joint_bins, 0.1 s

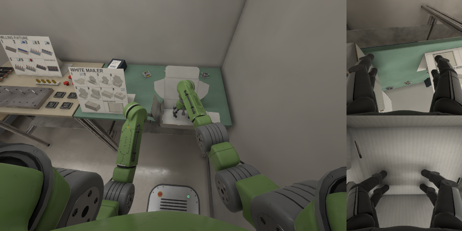R joints -18 25 41 24 35 -108 -37, 599 -25 878, 1 1 -100, 0 100 1, 73, tips 18 -45 147, 18 45 147, -18 45 147, -18 -45 146. L joints -3 -34 62 85 19 -102 -61, 510 234 952, 48 20 -86, 0 97 22, 126, tips 19 74 147, 18 -74 147, -18 -72 147, -18 74 146. Torso joints 765. Base. Head 4 56. Camera 100 6 1600, 56 4 -83, 7 -100 0

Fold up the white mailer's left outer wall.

128 129 125 130 128 128 128 164 128 128 128 128 128 128 128 128 128 128 128 128 131 155 129 104 157 95 149 255 128 128 128 128 128 128 128 128 128 128 128 128 130 128 128 128 128 128
